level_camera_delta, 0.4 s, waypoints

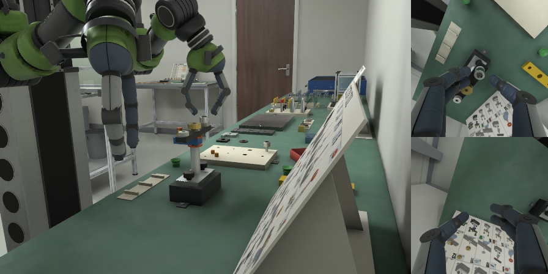R -113 101 422, 0 100 0, -12 0 99, 38, tips 0 -28 145, 12 27 147, -12 27 147. L -6 115 800, -7 100 -4, 99 7 11, 32, tips 0 25 145, 12 -24 147, -12 -24 146. Base. Camera 313, -1 23 97, 100 3 0

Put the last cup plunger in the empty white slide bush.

R500500500t500500501i500500500m500500500 L507488510500499500501t500501500i500500500m500499500 B500500500
